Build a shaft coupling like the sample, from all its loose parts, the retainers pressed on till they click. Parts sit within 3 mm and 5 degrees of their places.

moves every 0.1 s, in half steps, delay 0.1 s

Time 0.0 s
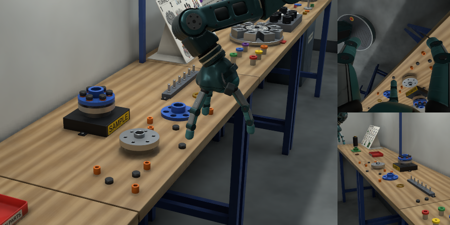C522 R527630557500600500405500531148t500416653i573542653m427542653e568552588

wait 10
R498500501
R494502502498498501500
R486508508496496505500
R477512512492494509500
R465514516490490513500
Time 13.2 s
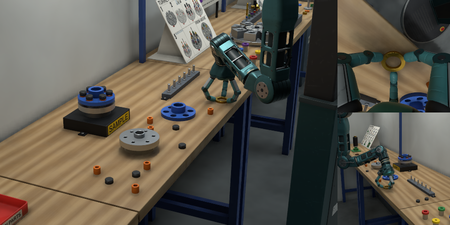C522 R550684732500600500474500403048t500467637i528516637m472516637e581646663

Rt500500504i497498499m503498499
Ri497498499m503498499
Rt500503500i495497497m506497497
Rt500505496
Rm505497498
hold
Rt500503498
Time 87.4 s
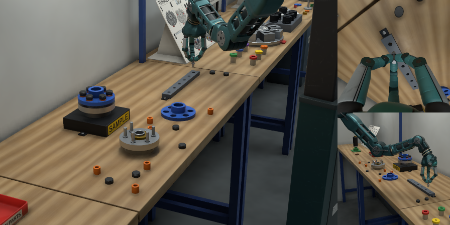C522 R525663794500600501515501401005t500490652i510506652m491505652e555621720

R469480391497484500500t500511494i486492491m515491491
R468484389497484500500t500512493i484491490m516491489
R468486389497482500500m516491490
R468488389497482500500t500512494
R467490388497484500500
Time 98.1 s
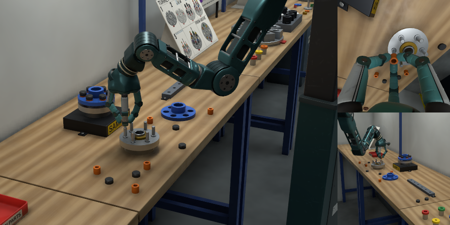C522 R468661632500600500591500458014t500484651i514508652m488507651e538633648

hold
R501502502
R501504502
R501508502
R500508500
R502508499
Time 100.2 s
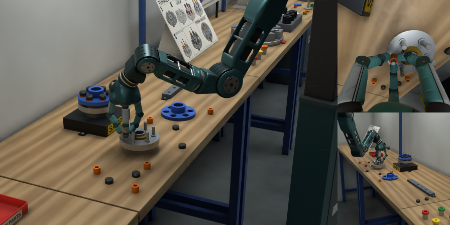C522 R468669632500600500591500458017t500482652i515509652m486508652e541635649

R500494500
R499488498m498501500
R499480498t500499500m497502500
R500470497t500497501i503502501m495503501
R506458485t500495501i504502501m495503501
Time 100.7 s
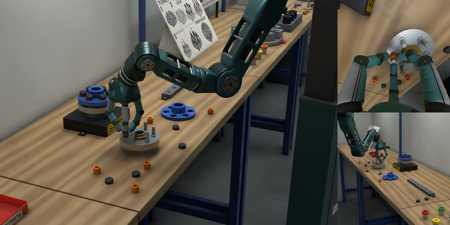C522 R468667632500600500591500458023t500480652i518510652m484509652e541635649

R518452467
R535470439
R550498416
R553524406m499501500
R549542411
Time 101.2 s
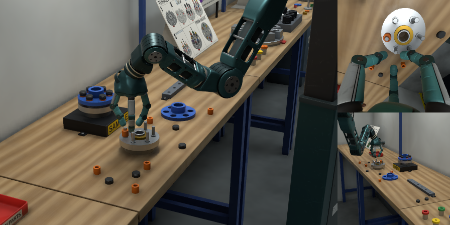C522 R475659620499600500591500458033t500475653i521512652m479512653e541633642

R541550427
R533550443
R521542465
R512532483
R506518495
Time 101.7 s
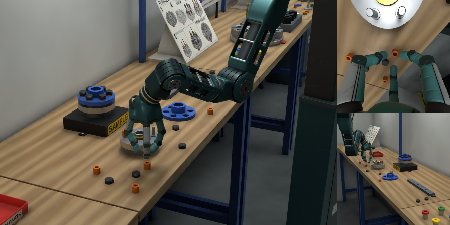C522 R485671602500600500591500458033t500475653i521512653m478513653e548634637

R502506499
hold
hold
R500510503
R500522503
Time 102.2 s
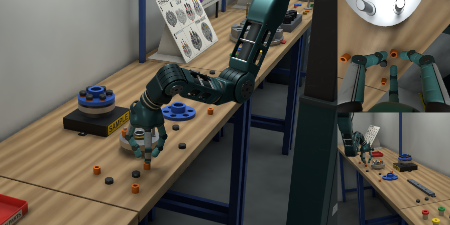C522 R485673602500600500591500458033t500475653i521512653m478513653e548635637

R500526503
R498524501t500504500i498499500m503498500
R498518501t500506500i496497500m505497500
R500510500
R501504502t500506500i495497500m505497500
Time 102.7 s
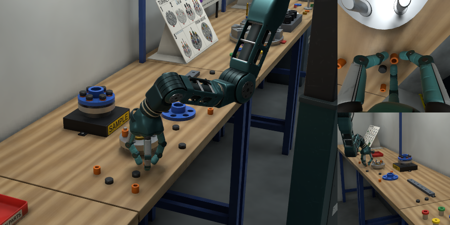C522 R485679602500600500591500458027t500479653i519511653m481511653e549635638

Rt500506500i495497500m505497500
Rt500506500m505497500
Rt500506500i495497500m505497500
Rt500503498i496498498m504498498
Rt500508496i490494494m510494494
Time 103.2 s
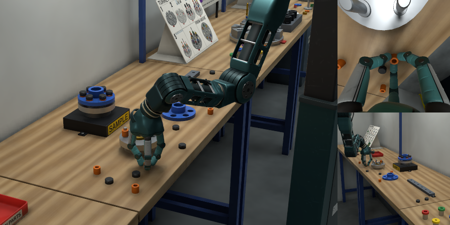C522 R485679602500600500591500458016t500485654i515509654m485508654e549636638

R500496500t500512493i484491490m516491490
R500492497t500513493i483490490m517490490
R500484497t500513493i484491491
R502478499
R501468502
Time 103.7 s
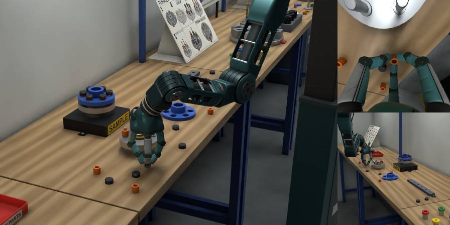C522 R485677602500600500591500458014t500486652i514508652m486508652e549635638

R501464502
R500476500
R500492500
hold
hold
R498482507
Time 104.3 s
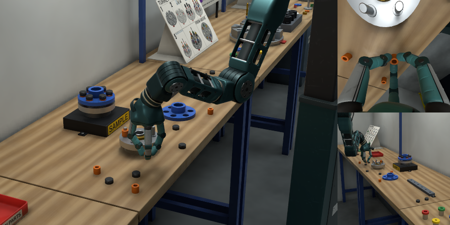C522 R485672602500600500591500458014t500486652i514508652m486508652e548635637

R494462515
R485450531
R477446549
R469454563
R467466567
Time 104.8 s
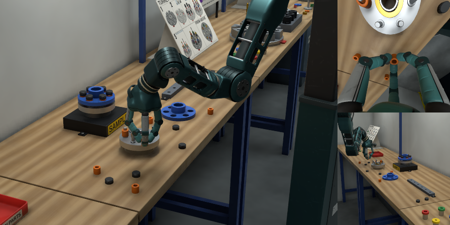C522 R483662608500600500591500458014t500486652i514508652m486508652e545634638

R469482563502500499500
R473494555
R480508537
R489516518
R496516508
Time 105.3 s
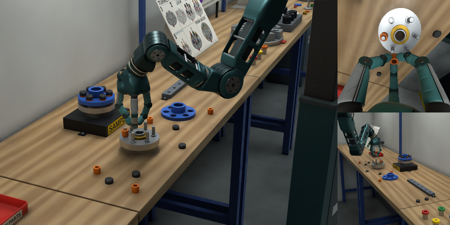C522 R475658623500600500591500458014t500486652i514508652m486508652e541633644

R498510504
hold
R500502500
hold
hold
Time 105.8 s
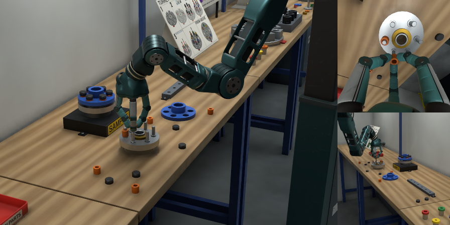C522 R474661624500600500591500458014t500486652i514508652m486508652e542634645

R499502498
R499504498
R499506498
R500508500
R500510503
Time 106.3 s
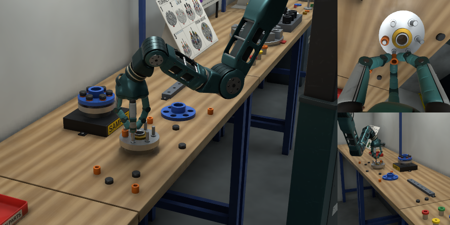C522 R474662624500600500591500458014t500486652i514508652m486508652e542634645

R500510503
hold
hold
hold
R502510499
R502520499
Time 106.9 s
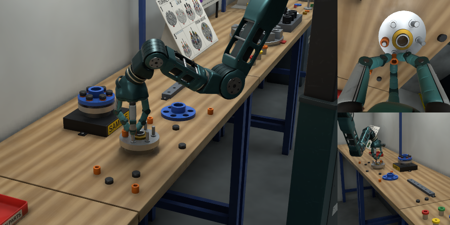C522 R474663624500600500591500458014t500486652i514508652m486508652e542635645

R502524499
R502520499t500509496i488493494m513493493
R500516500t500503499i496498498m505498498
R500510500t500499500i501500500m499500500
Rt500499500i501501500m499501500
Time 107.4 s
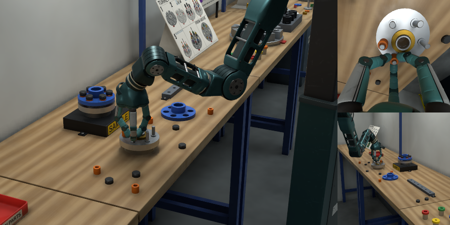C522 R474668624500600500591500458014t500486653i514508652m486508653e544636646

Rt500498500i501501500m498501500
Rt500498500i502501500m498501500
R499498498t500495500i504502500m496502500
R498494501
R498488501i502501500
R501478502
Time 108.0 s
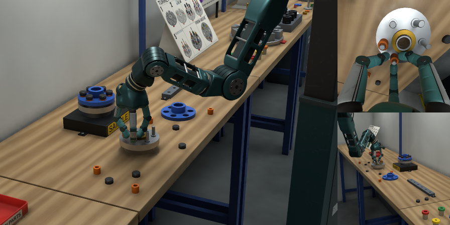C522 R474669624500600500591500458025t500480653i518511653m482510653e544636646

R500468500t500498500i501501500m499501500
R493460490t500496500i503502500m497502500
R482460479500498500500
R466474458
R452492439500498500500
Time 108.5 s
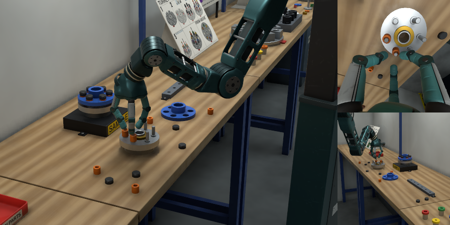C522 R473660622500600500591500459032t500476653i521512653m479512653e540633643

R445510429500498500500
R444522432
R447534432498498501500
R450540435498496501500
R457544445
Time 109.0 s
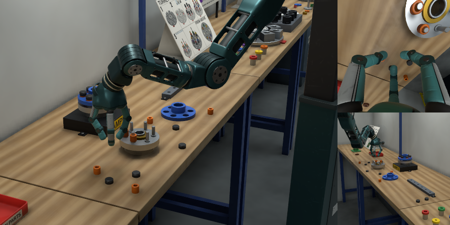C522 R459663605501600501592500460034t500475653i522513653m478513653e529621632

R465542456
R479536471
R489524486500498503500
R496514495
hold
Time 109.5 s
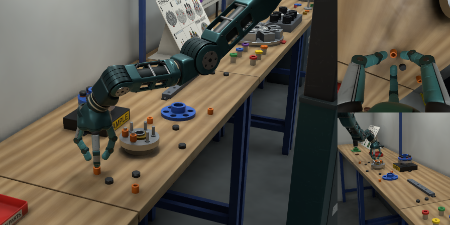C522 R451673595501600501592500462034t500475653i522513653m478513653e521609625

hold
hold
R501512502
R501522502
R501526502
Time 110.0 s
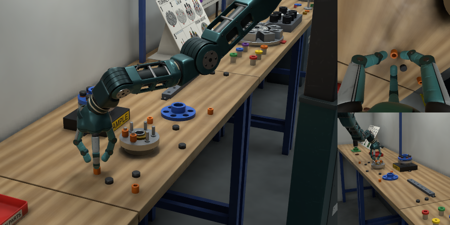C522 R451674595500600500593500462034t500475653i522513653m478513653e522609625

R500524500t500504500i497498500m503498500
R500518500t500506500i495497500m505497500
R500510500t500506500
Rt500506500i495497500m505497500
Rt500506500i495497500m505497500
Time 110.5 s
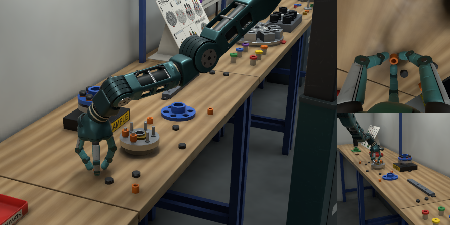C522 R451680595500600500593500462025t500480653i518511653m482511653e521608625

Rt500506500i495497500m505497500
R500500500t500506499i495497499m506497499
Rt500504498i495497497m506497497
Rt500508495i489494493m512493493
R500496500t500513493i483490490m517490489
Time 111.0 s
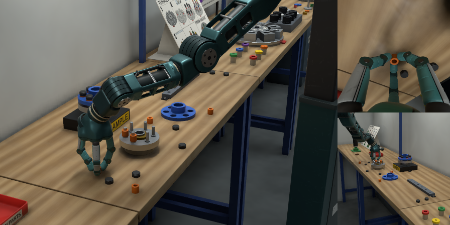C522 R451680595500600500593500462016t500485653i515509653m485509654e521608625

R500492500t500513493i483490490m517490489
R502484499
R503478500m516491490
R502468499
R502464499
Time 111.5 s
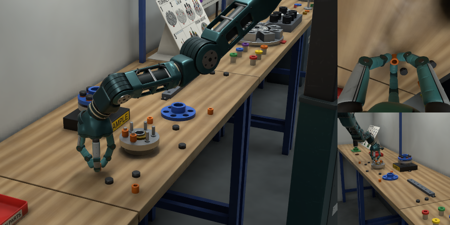C522 R451677595500600500593500462014t500486652i514508652m486508652e522609625

R502474499
hold
hold
hold
R510484513
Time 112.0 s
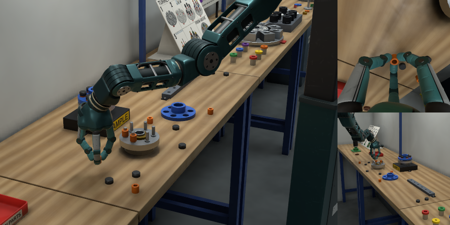C522 R451672595500600500593500462014t500486652i514508652m486508652e522610625

R525468527
R547460543
R562460556
R570464565
R572470566
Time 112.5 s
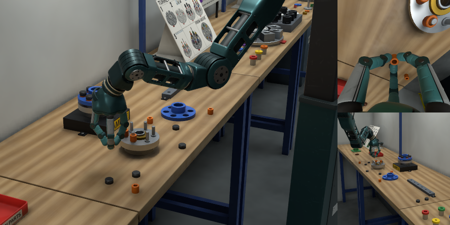C522 R462663604499600500593501462014t500486652i514508652m486508652e530622632

R573476568500500497500
R572482566
R565492561
R555500554
R539508539m516492491
